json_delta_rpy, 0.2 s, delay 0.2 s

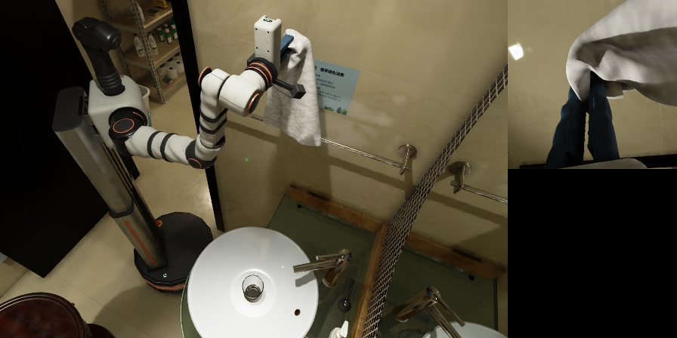R 518 -301 841, 75 66 8, 6 5 -100, 9. Camera 239 -904 1180, 20 60 -77, 95 -31 0

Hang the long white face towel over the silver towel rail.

{"arm": {"position": {"x": 20.0, "y": 20.7, "z": 0.8}, "rotation": {"roll": 0.5, "pitch": -0.2, "yaw": 0.6}, "grip": 0.00}}
